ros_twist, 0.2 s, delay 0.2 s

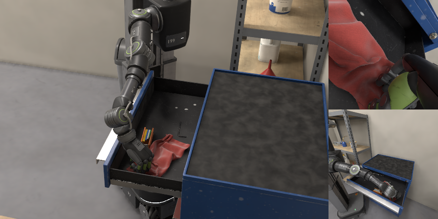R 583 -440 852, 0 -12 -99, 86 51 -6, 26, tips 16 13 114, 25 56 111, 6 55 112, -12 41 95, -23 36 70. Camera 1634 -1031 1976, -68 44 -58, 53 85 2

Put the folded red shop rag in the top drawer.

twist: {linear: {x: 0.004, y: 0.001, z: 0.018}, angular: {x: 0.00, y: 0.00, z: 0.00}}
gripper: {position: 0.024}
thumb: {thumb_x: 0.000, thumb_y: 0.000, thumb_z: 0.000}
index: {index_x: 0.000, index_y: 0.000, index_z: 0.000}
middle: {middle_x: 0.000, middle_y: 0.000, middle_z: 0.000}
ring: {ring_x: 0.000, ring_y: 0.000, ring_z: 0.000}
little: {little_x: 0.000, little_y: 0.000, little_z: 0.000}
